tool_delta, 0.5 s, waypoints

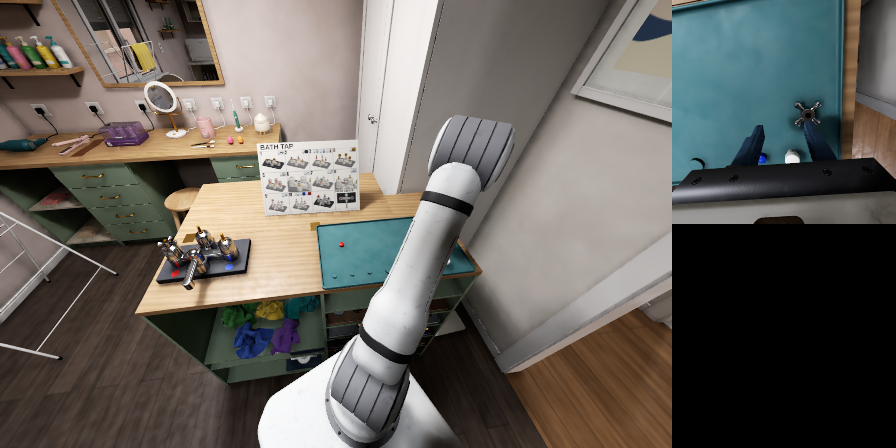R 368 582 582, -1 100 -1, 100 1 8, 52. Base. Head -31 43. Camera 657, 0 68 74, 100 0 0

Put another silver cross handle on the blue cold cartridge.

R501540527500500505500 B499500500 E501500
